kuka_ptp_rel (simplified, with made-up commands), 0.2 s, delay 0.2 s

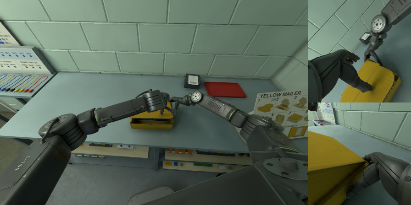R joints 36 50 -53 73 104 -36 -7, 561 -250 860, -10 58 -81, 99 17 -1, 81, tips 12 -10 103, 18 89 104, 3 89 105, -11 90 102, -23 88 85. L joints 67 3 -84 94 30 -68 57, 484 -177 994, 12 -9 -99, -79 59 -15, 81, tips 13 4 104, 18 -88 104, 3 -90 106, -11 -90 102, -23 -88 86. Torso joints 797. Base. Head -15 49. Camera 129 -23 1464, 63 -17 -76, -27 -96 0

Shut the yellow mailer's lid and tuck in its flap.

L: PTP_REL {A1 -2.52, A2 -0.78, A3 -1.50, A4 -2.97, A5 -0.26, A6 1.26, A7 -0.72}
